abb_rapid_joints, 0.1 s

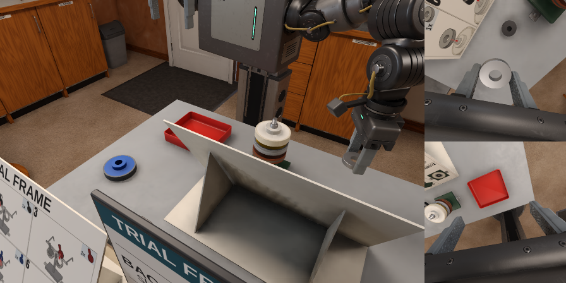R joints 151 -10 -123 82 -50 65 -172, 455 42 370, 0 0 -100, 0 -100 0, 110. L joints -21 121 12 112 -68 22 -113, 396 530 162, 0 0 -100, -86 -52 0, 49. Torso joints 709. Camera 921 572 553, -59 -50 -63, -65 76 1
T_ROB_R: MoveAbsJ [150.6,-10.5,-122.7,81.7,-50.4,64.9,-171.9], vmax, fine, tool0;
T_ROB_R: g_MoveTo 110.0;
T_ROB_L: MoveAbsJ [-20.5,121.1,11.7,112.3,-67.7,22.5,-113.3], vmax, fine, tool0;
T_ROB_L: g_MoveTo 49.2;
Set_torso [709.2];

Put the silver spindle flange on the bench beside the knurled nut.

T_ROB_L: MoveAbsJ [-24.1,119.2,9.4,110.7,-64.3,18.9,-125.1], vmax, fine, tool0;
T_ROB_L: g_MoveTo 39.3;
